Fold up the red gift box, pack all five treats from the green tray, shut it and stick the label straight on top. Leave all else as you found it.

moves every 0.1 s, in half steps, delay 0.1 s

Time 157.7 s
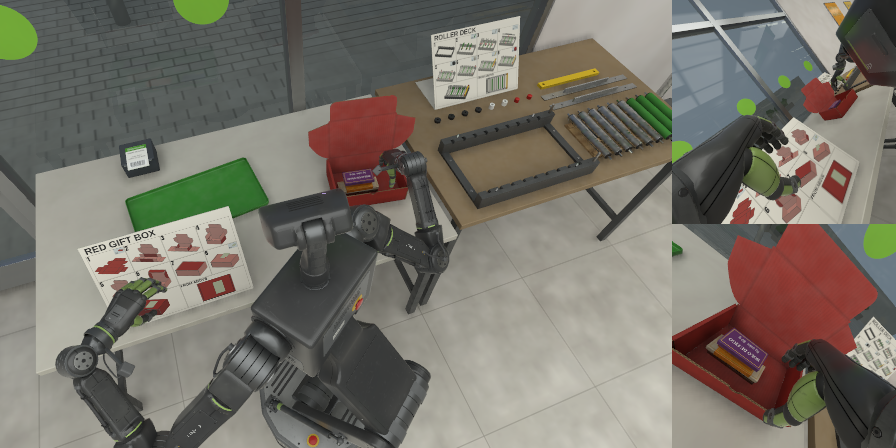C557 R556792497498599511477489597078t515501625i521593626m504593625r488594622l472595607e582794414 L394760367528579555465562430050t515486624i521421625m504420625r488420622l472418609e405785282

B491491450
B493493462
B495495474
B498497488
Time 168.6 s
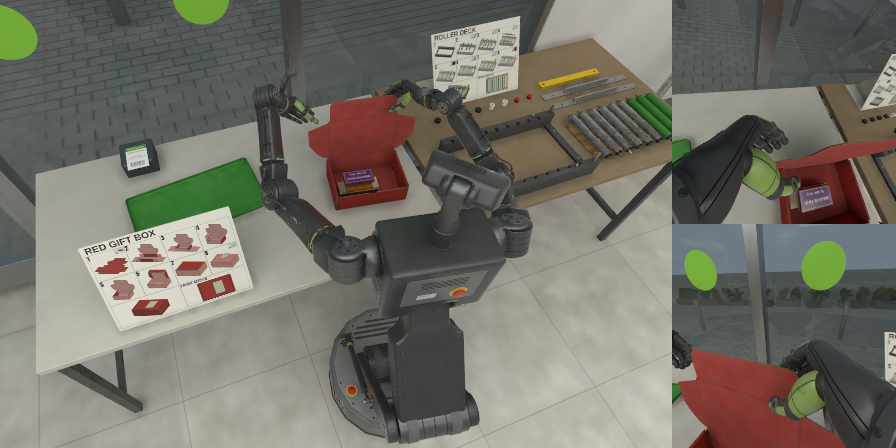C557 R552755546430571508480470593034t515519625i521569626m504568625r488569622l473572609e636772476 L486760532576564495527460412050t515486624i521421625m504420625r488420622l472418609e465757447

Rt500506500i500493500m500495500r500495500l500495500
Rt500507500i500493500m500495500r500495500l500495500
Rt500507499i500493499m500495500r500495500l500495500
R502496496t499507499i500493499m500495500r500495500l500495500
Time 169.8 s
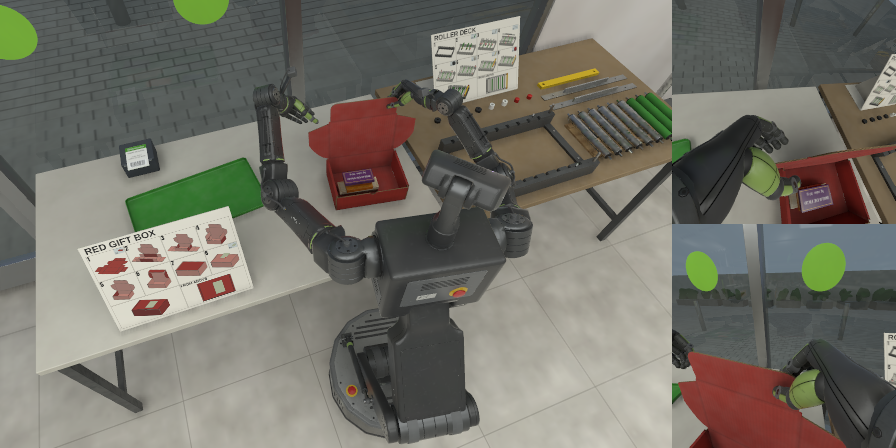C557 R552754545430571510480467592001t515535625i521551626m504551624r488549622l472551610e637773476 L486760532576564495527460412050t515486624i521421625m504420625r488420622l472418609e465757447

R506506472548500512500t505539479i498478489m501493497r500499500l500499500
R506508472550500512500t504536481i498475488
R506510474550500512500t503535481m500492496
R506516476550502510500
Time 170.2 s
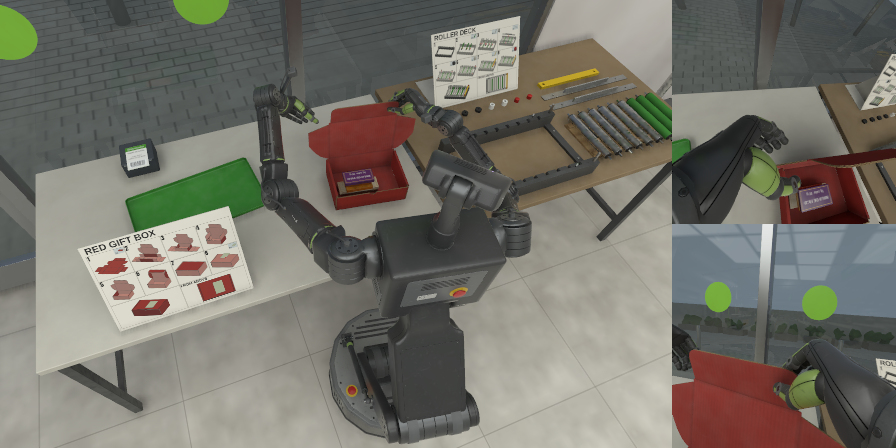C557 R553755541425558531484438577000t517539624i522553626m506550623r488547622l472549609e643785468 L486760532576565494527460412050t515486624i521421625m504420625r488420622l472418609e465757447

R506520478550502510500
R506524478550500512500 L512506500
R506530480550500512500 L528520504
R504536484550500512500 L532522506
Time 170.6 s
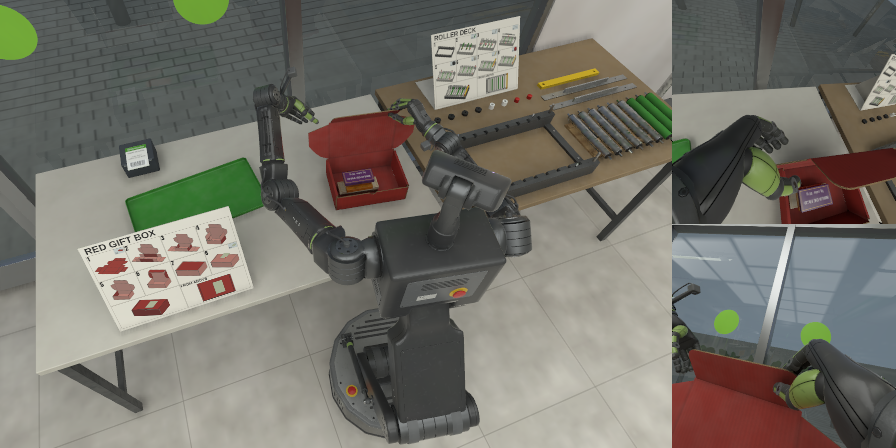C557 R553758537422538549489414550000t516539624i521552626m505550624r488547622l472549609e645796458 L487760532576564495527460412050t515486624i521421625m504420625r488420622l472418609e465757447

R502542488548500512500t503534481i498474487m500491495r501494497 L518512504
R500538492536500508500 L506500500502498500500
R500526498518500504500t502533482m499489494 L502498498
L500498498500500500500
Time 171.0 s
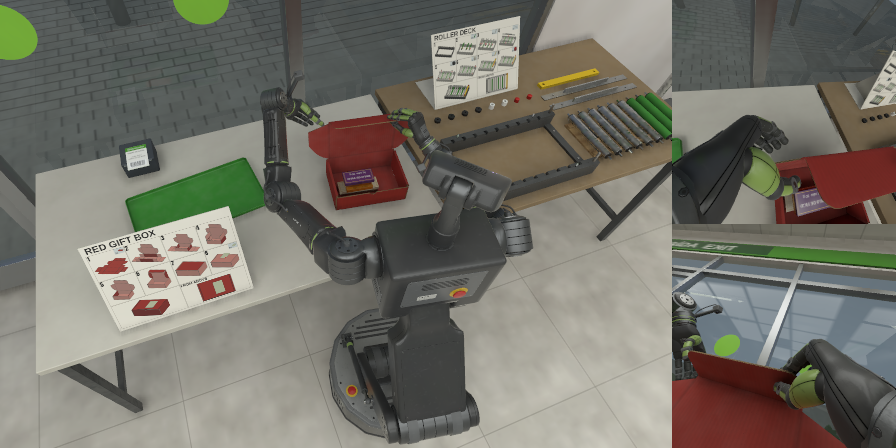C557 R554763534420514558496402519000t516540623i521552626m507551624r487549622l472549609e645801452 L491763533576565495528461412050t515486624i521421625m504420625r488420622l472418609e467760447

Ri498475487r502492496
hold
L518498504498500500500
L544500512492500498500
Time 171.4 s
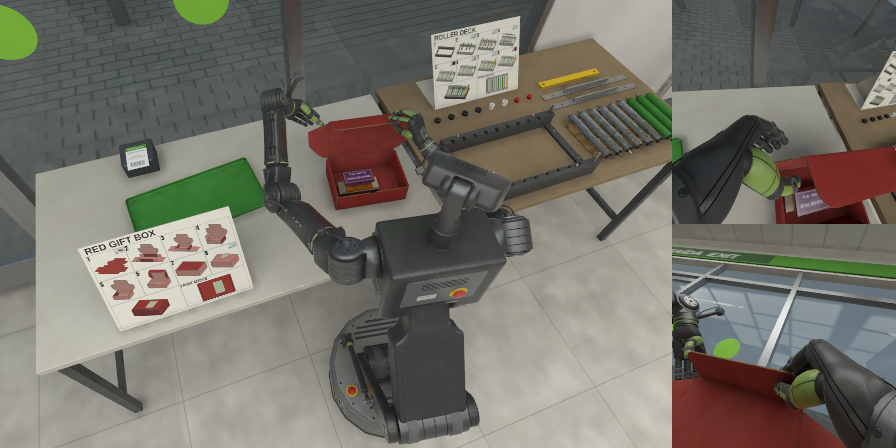C557 R554763534419512558497401516000t515540623i521552626m502551624r487549623l472549609e645801452 L491763533576565495528461412050t515486624i521421625m504420625r488420622l472418609e467760447

L566502518486498496500
L574500522484498496500
L560502512494498498500
L532508496508498502500
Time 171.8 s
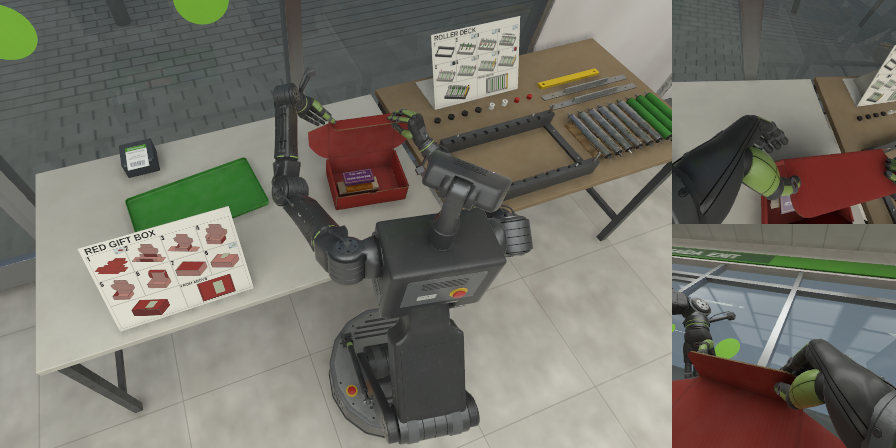C557 R554763534419512558497401516000t515540623i521552626m502551624r487549623l472549609e645801452 L503764536578562490527453416050t515486624i521421625m504420625r488420622l472418609e474758452

Rt500518493i499487495m502494497r501496498 L508510486512498504500t500497500i500502500r500501500l500501500
R502508498t500501500i499500500m500499500r500499500 L500502490508500502500t501491499i500505500m500502500
R520506500t500498500i500503500m499502500r500502500l500502500 L504504492508502502500t499483497i500509499m500505499r500503500l500503500
R552504502t500497499i500505500m499504499r500505500l500505500 L504512490518500506500t500472493i500514497m500509498
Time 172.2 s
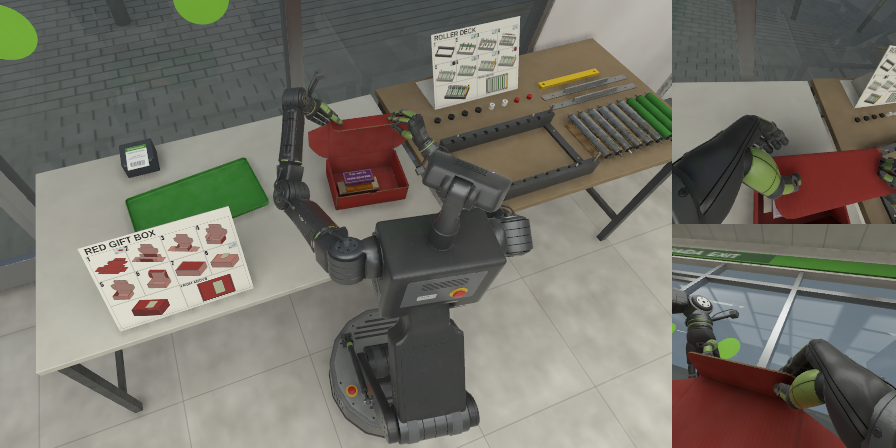C557 R554764534419512558497401516000t515539624i521552626m502551624r487550623l472549609e645801452 L507765535577564494529458414047t517484624i521423625m504421625r488421622l472419609e473763450

R576504502t500490499i500512499m499511500r500513499l500511500 L504524488520502514500t500474493i500514497m500509498r500507500l500507500
R582500498t500481500i500518500m501519501r500520499l499521500 L506538488510504522500t499472490i499514496m500510498
R566492504488500498500t500486500i500511499m501511501r500513499l500515500 L504550494502504526500t497479492i499512497m500508499r500508500l500508500
R540484518464500492500t500489501i500511500m502511501r500510500l500515500 L500558502500502522500t497479492i499512497m500507499
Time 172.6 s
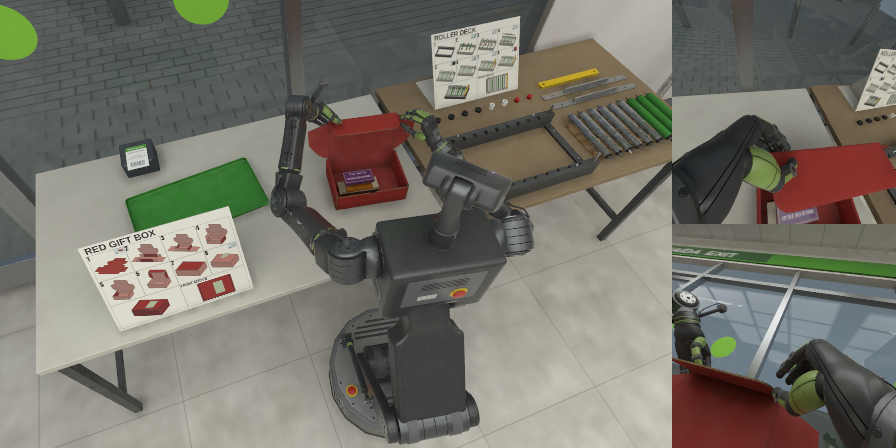C557 R569765534420513558496402518028t515525624i520568626m501567625r487566622l472565610e659796448 L508768534570572501531471409013t522462620i521437623m504432623r488427622l472426609e471768447

R522476526448500488500i500507499m502508500r501509500l501511500 L496558508502496516500t497484494i500508498m500504500
R516474526444498486500t500497500i500506500 L494556512504492512500t496483493i500512497m500507499r500505499l500502500
R516474522444498486500t500496500i501505500m501506500r500507499l500506499 L494540504502494504500t497493498i500506499m500503500r500502499l500501500
R518474522444500486500t500497500 L498494486496502490500t501503501i499500500m500499500r500499500l500499500
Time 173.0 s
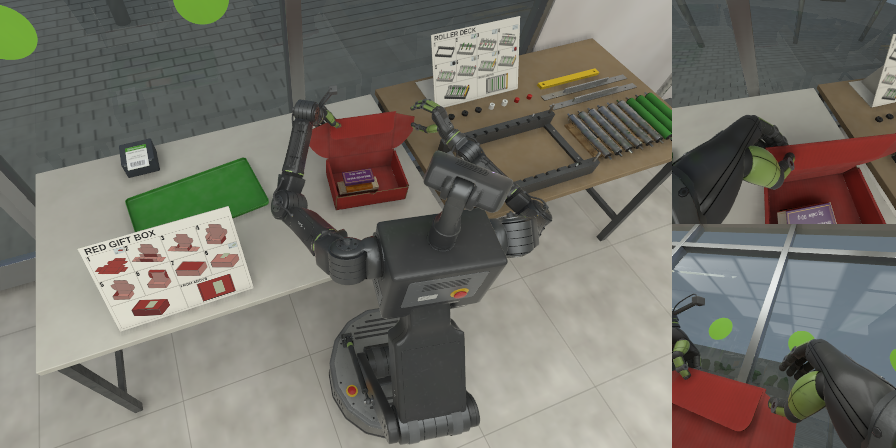C557 R574762538421536549490413548043t515518624i520575625m503575625r488576622l473578610e667786453 L507775536562578506535478409003t522455618i521439623m504435623r488432622l473429609e471771446

R520480522444500488500r500502500l500502500 L500460482488506480500i499499499r500497500
R520484526444500490500i500501500 L498426500486502474500t501504500i499497499m500497499r500496500l500496500
R520492528444498492500 L474422506492500478500t501502499i500497499m500496499r500495500l500495500
R516500528444496498500 L434458490498500490500t498515503i500490502m500491501r500492500l500492500
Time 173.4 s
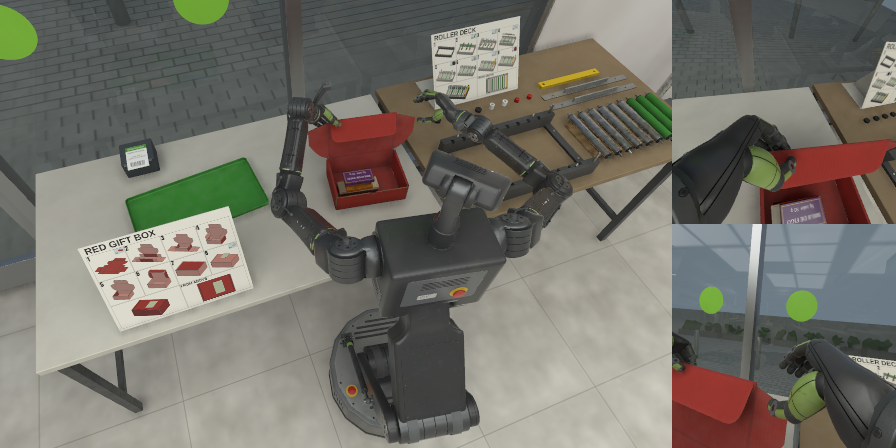C557 R579759544425561525483445582049t515515624i521579625m504579625r488579622l473581609e673759462 L507765536573568500530468410010t523460619i520437622m504433623r488429621l473427609e471764449

R512506528444496500500 L402488480508500496500t495519505i501489503m500492502
R508510530442496500500 L392498480518502496500t494517504i500491502m500494502
R510508532442496500500 L396506482528506496500t495513502i500492501m500494501r500496500l500496500
R512510532444496502500 L400512482538510494500t497509501r500497500l500497500
